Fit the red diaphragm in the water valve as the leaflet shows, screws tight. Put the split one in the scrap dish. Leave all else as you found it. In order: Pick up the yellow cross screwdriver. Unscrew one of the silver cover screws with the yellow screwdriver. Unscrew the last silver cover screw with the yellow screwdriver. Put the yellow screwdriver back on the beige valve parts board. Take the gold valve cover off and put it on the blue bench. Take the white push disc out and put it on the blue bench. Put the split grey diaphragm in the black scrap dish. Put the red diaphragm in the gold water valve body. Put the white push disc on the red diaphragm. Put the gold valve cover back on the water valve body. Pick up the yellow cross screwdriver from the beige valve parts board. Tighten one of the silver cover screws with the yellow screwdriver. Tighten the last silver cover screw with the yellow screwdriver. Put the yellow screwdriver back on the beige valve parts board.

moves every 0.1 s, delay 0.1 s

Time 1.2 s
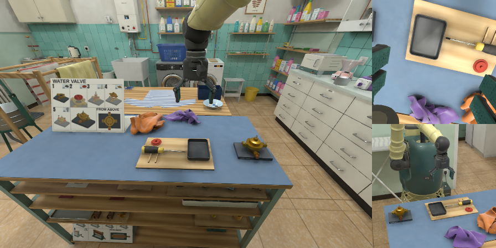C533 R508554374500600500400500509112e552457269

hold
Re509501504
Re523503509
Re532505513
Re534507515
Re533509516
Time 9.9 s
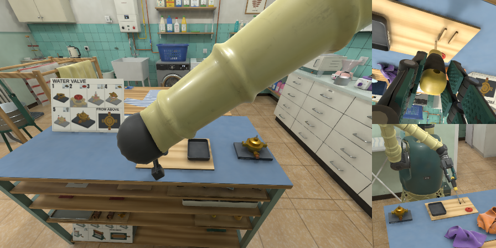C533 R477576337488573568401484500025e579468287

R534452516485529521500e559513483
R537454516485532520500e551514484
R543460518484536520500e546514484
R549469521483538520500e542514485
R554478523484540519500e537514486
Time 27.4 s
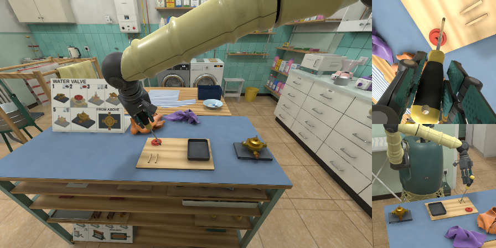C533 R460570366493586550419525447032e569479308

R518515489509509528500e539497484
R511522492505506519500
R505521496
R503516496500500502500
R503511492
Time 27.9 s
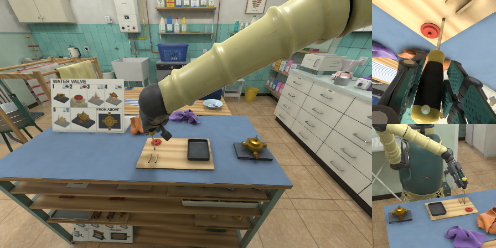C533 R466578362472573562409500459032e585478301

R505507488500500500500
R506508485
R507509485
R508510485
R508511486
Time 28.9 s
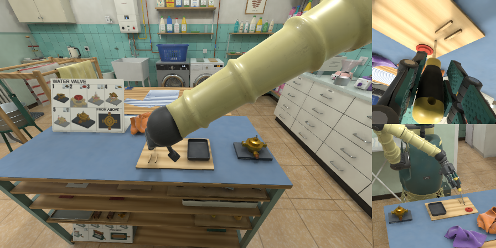C533 R473584348470571563409499458031e589477298

R506514488
R506513488
R505502491497501499500
R504485496496503501500
R512466502492511506500e527496479
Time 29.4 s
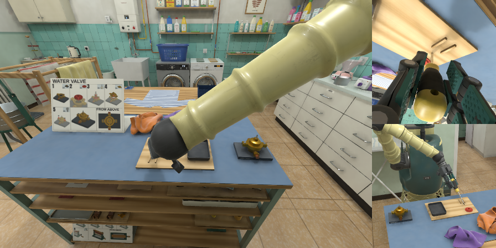C533 R476587342472574562409499459031e590477297

R523455506487521513500e544502476
R531452509482528517500e550507475
R534452511480533518500e546509477
R537454513479537518500e540509478
R542457514479540517500e534508478
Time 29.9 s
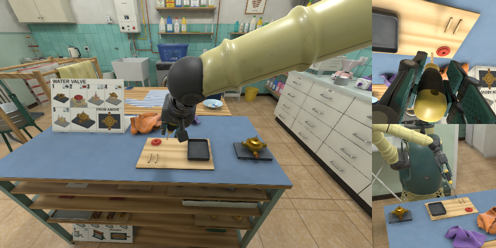C533 R490564346477583551406468508031e611478285

R548465516479544516500e529507478
R553474517478547515500e523505479
R556483520479549513500e518503481
R558490521480550511500e512500483
R558494521481551508500e506497485
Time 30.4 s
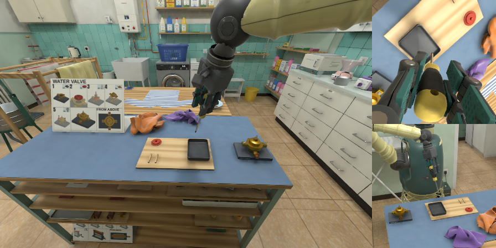C533 R517549355485594531458466584031e626482274

R557494521482551505500e500495487
R558495522483552503500e495492489
R560496523485552500500e491490492
R553498519488545498500e489490496
R542501515491536497500e488491498
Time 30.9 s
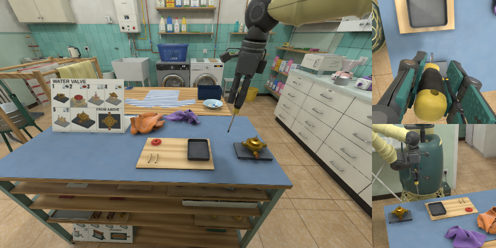C533 R548546366495600509548495588031e626480268

R535503512492531496500e479485497
R532508511493528496500e461473492
R527519510495523496500e449468492
R520526507497517496500e453475497
R511525503498509497500e471487502
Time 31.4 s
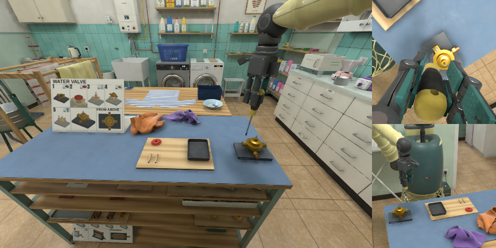C533 R565552372501600496584501554031e612470266

R504517501500503499500e488496502
R501508500
hold
hold
R498505500501500500500
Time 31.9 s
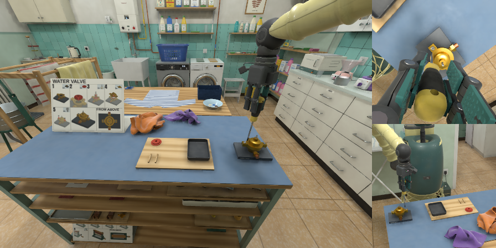C533 R566559372502600496587500550031e605467266

R496510501502500500500e495497500
R496512501502500500500e494497501
R497511501501496500500e499500502
R498508498500477500500e517509504
R497507495500456500500e535519505
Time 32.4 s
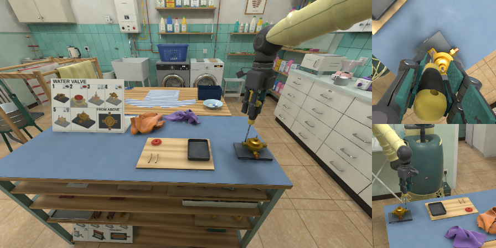C533 R565562373503600499584499555031e603466267

R498507495499444501500e545526506
R498506493499440501500e547530508
R499506493499439501500e547532508
R501506492499439502500e545533508
R502505493498440502500e542534508
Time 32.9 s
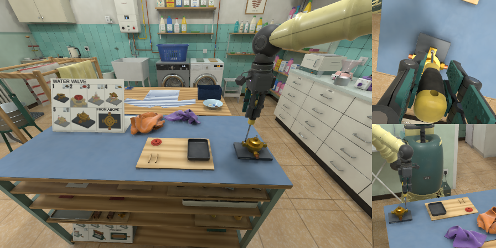C533 R563563369504600502495498600031e623477269

R503505493498441501500e538535509
R505505494498443501500e534534509
R506505495498444501500e531533509
R507505498497445501500e527532510
R507505499497445500500e523530510
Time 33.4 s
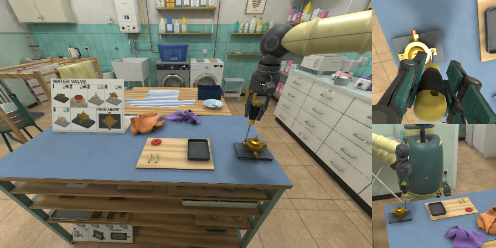C533 R565563366501600505410498544031e641494272

R508505499498446500500e520528510
R509505499499446500500e518527509
R507505502498446499500e514525511
R506505503498447498500e509522513
R505505505498447498500e508519513
